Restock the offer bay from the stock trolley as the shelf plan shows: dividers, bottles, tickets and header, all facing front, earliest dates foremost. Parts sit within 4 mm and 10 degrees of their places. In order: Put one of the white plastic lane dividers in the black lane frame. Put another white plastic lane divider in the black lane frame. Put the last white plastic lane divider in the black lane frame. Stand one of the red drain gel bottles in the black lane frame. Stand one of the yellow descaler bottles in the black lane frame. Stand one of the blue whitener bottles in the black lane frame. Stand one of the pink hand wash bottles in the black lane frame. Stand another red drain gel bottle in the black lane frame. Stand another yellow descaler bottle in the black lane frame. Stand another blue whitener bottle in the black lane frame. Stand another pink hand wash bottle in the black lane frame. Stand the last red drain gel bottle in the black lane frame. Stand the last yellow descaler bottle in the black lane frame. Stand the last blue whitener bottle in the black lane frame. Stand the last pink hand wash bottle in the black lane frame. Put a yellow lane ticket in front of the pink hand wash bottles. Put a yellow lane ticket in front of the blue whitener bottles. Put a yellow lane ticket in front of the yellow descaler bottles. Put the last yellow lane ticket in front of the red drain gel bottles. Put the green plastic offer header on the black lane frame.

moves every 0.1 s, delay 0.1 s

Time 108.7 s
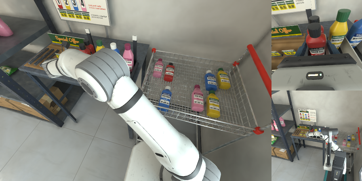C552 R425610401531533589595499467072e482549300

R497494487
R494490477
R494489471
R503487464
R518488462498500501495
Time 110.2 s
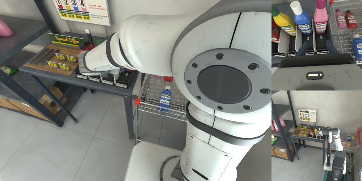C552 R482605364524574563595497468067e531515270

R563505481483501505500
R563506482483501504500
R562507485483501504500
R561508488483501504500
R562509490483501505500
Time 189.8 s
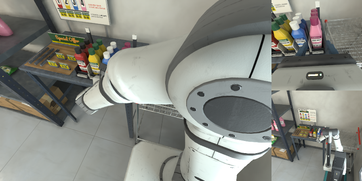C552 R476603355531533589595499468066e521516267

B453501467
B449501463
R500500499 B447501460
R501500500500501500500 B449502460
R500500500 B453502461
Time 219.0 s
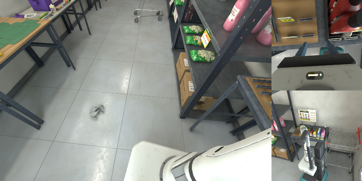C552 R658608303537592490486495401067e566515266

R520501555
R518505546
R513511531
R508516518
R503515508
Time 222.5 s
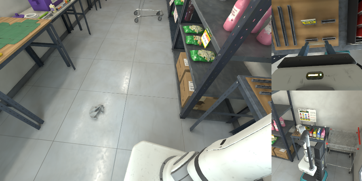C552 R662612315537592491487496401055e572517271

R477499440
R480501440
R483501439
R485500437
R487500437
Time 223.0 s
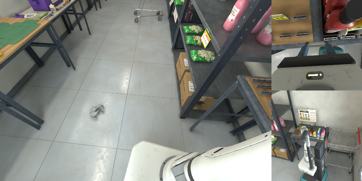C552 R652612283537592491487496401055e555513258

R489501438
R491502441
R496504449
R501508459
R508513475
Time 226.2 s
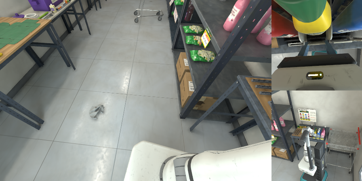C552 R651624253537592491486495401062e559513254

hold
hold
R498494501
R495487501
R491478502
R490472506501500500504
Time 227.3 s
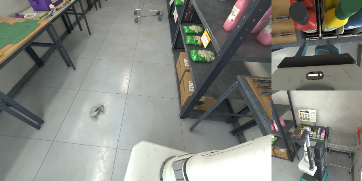C552 R651610274537592491486496401067e551512256

R524498558500499500500
R529499556
R533499555
R537499552
R539499549
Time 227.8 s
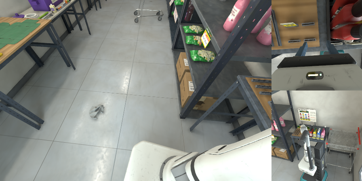C552 R666609303537592491487495401067e570516266

R540500545
R540501542
R535503536
R528506530
R518511519
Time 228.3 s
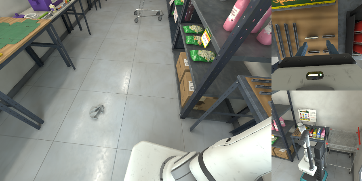C552 R684610323537593491487495401067e589526279

R510515510
R504514504
R502510501
hold
R500502499
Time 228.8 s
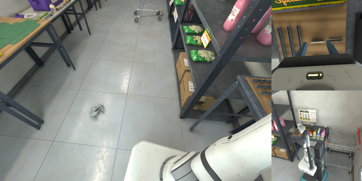C552 R687616326537592491487496401067e593529282

hold
hold
R500504500
R500510499
R500517499
R500520499500501500500
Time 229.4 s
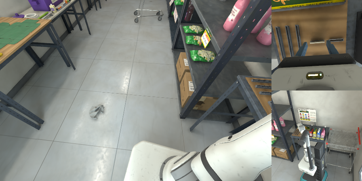C552 R687620325537592491487496401067e594529282

R500516499
R500510500
hold
R500501500
hold
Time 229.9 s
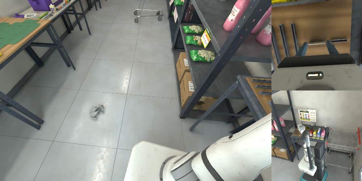C552 R687624325537592491486496401067e595531283

R500500499500500500482
hold
hold
hold
hold
hold
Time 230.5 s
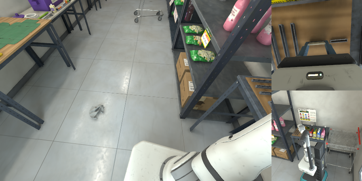C552 R687625325537592491486496401055e595531283

R500500500500500500493
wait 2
R500493501
R499484500
R493473494
R484467485
R470472472
R458483461
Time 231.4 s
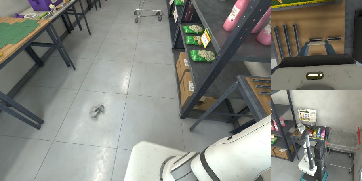C552 R683613321538592491486496401055e586524277

R453490456
R453492455
R453494454
R455496451499500501500
R462500448
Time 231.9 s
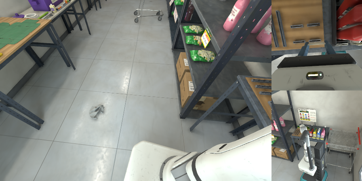C552 R659609298538592491486496401055e561514261

R471506446
R487513451
R501518460
R512521476
R514520489
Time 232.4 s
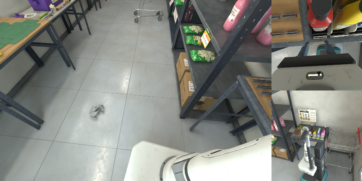C552 R650614275537593491487496401055e555513257

R510515498
R504511500
hold
hold
hold
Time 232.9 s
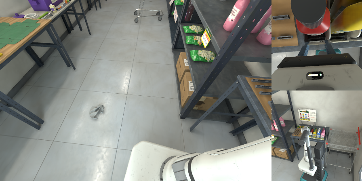C552 R654620273537592491486495401055e560513258

R500500501
hold
R500500500
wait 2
R500500500
R499502500
R499503500
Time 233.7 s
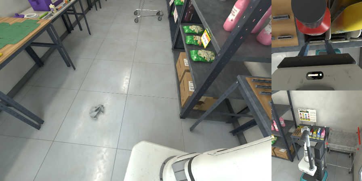C552 R653620273537592491486495401055e560513258

R499504500501500500500
R500505500
R500506499
R500506500
R499506500
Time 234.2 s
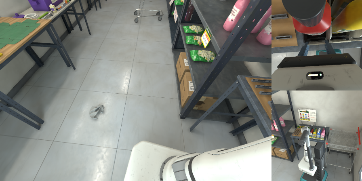C552 R653623273537592491486496401055e561514258

R499505500
R499503500
hold
hold
R499501500500500500514
R499501500500500500508
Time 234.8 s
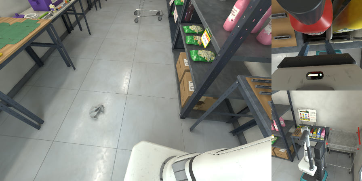C552 R653624273538592491486496401055e562514258

hold
hold
hold
hold
hold
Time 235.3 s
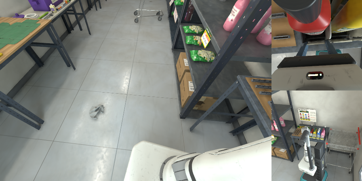C552 R653624273538592491486496401062e562514258

hold
R500499503
R500493503e502493501
R500485503e502485500
R501476503e499478500
R501470503e495477499
R501469503e495477499
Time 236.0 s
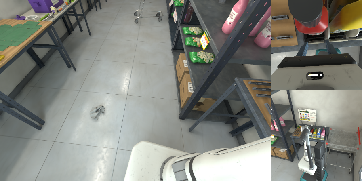C552 R653624273537592490486495401063e561514258

R499474500e498478499
R500479500e500478500
R500479500e501478500
R500478500e501478500
R500477500e500478500
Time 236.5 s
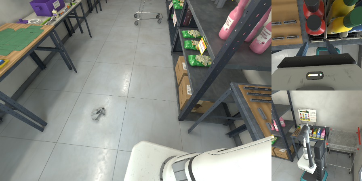C552 R653623273537592491486496401063e561515258

R500479500e501478500
R500484500e505479501
R500492500e505486501
hold
hold
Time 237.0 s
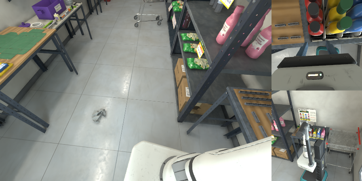C552 R653625273537592491486496401063e562514258

hold
hold
R500499507500499500465
R501500515500498501500
R506501528500492501500
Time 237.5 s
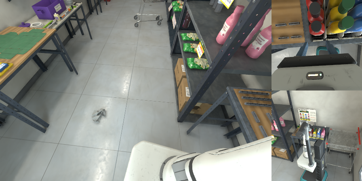C552 R653625276537592492488496401059e563514259

R512501537500485502500
R521501537500479502500
R528501531500475503500
R535501523500474503500
R539500518499474503500
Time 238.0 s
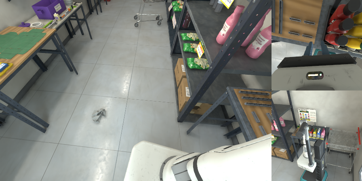C552 R666625293533594506529496404028e576518264

R540500514499473502500
R540500512499473502500
R540500511499473502500
R540500511498473502500
R540501511498473502500
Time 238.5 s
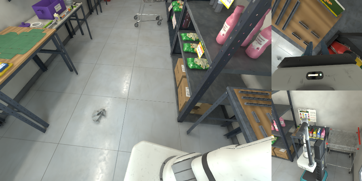C552 R684625297524596516567496426028e596527267

R541500511498473501500
R541500511498473501500
R541500511497473501500
R541501511497473501500
R541502510498474500500
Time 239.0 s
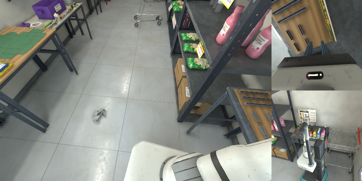C552 R707626301510597520596496471028e618545271

R540504510499480500500
R537506509499487500500
R527511507
R515515504
R506514501500500499500
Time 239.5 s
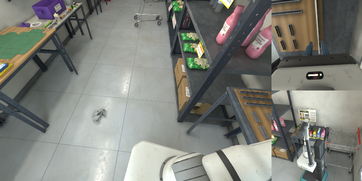C552 R721630304506598521599496488028e633568274

R502510500
R501506500
hold
hold
R501505500
R501512500
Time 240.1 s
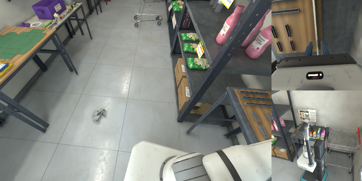C552 R722634304507598521599495488028e634570275

R501521500500501500500
R500524499
R500520499
R500513499
hold
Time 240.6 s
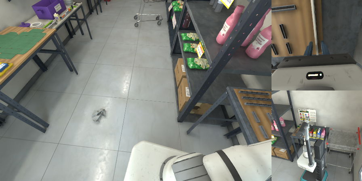C552 R722643304507598520599496487028e635572275

hold
hold
R500500500500500500472
R500501500
hold
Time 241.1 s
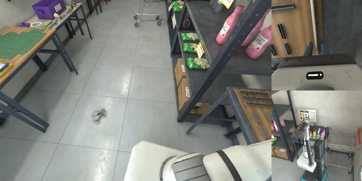C552 R722644304507598520599495487021e635572275

hold
hold
hold
hold
hold
R500492500
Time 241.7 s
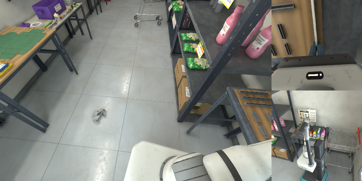C552 R722644304507598520599496487004e635572275

R500483499
R499468499
R498456496
R496446487
R493444476
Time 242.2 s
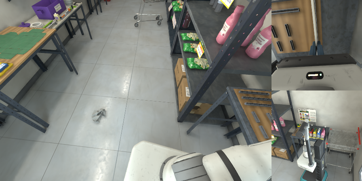C552 R721627302507598520599495487004e632566273

R490452461
R488462449
R486471442
R484475441
R483476441
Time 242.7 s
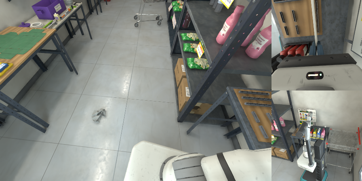C552 R714608276507598521599495487004e624550260

R484476440
R485477439
R485479439
R485480439
R484481438
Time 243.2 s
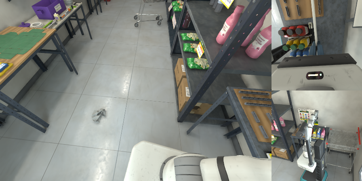C552 R706596245507598521599495487004e616542246

R484482439
R485483441
R487488447
R489495455
R493506471
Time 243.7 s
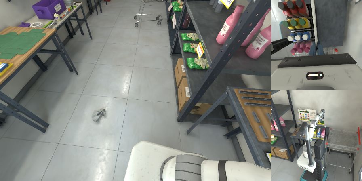C552 R699589216507598521599495487004e612541234

R496513485
R499515495
R499511498
R499506500
hold
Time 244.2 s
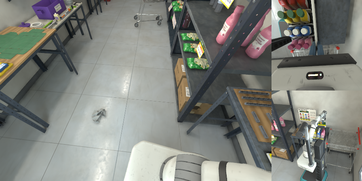C552 R697595212507598520599495487004e611541232

hold
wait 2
R501501499
R501503498501500499500
R501504498
R500503499
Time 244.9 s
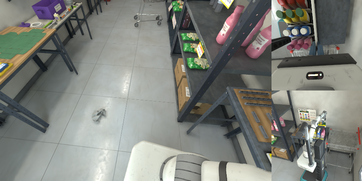C552 R698596211508597521599495487004e611541232

R500503500
R501503500
R501502500
R500502500
R499502500
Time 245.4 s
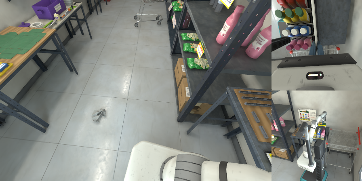C552 R698598211507597521599495487004e612541232

R500502500
R501503500
R501505500
R500506500
R500505500
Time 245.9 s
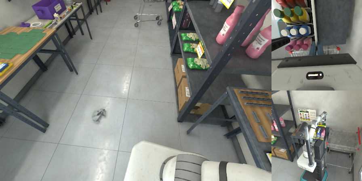C552 R698600211508597521599495487004e612541232

R501505500
R501505500
R500506500
R500505500
R500504500
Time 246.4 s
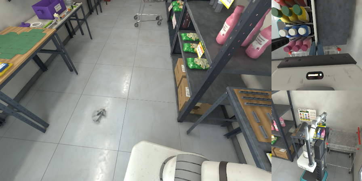C552 R698603211508597521599495487004e612541232

hold
hold
R500500500
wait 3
R500500500500500500514
R500500500500500500509
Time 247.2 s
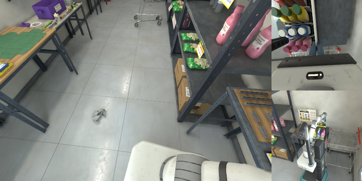C552 R698603211508598521599495487004e612541232

hold
hold
hold
hold
hold
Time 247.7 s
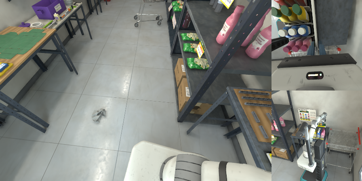C552 R698603211508597521599495487013e611541232

hold
R501494500500500500508
R501485500500500500540
R499472500500500500540
R493463500500500500540
R477465502500500500540
R461473504500500500540
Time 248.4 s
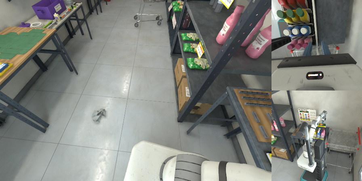C552 R696591211508598521599495487042e608537233

R453480506500500500534
R453486506
R461492505
R469494504
R479496502
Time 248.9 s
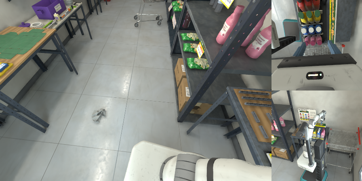C552 R674583214508597521599494487080e588523238

R488497501
R495499501
hold
hold
R500499500
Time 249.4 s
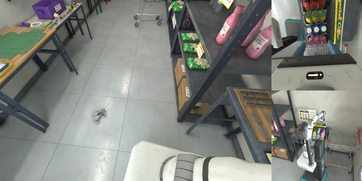C552 R669582214508597521599495487080e585522239

hold
hold
R500500500
hold
hold
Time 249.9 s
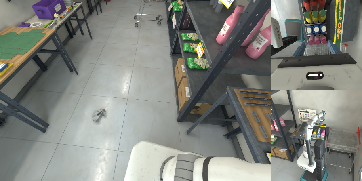C552 R669582214508598521599495487080e585522239

hold
hold
hold
hold
hold
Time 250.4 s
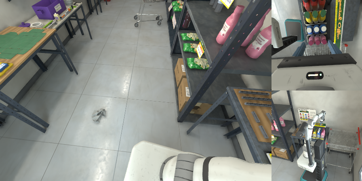C552 R669582214508598521599495487080e585522239

done
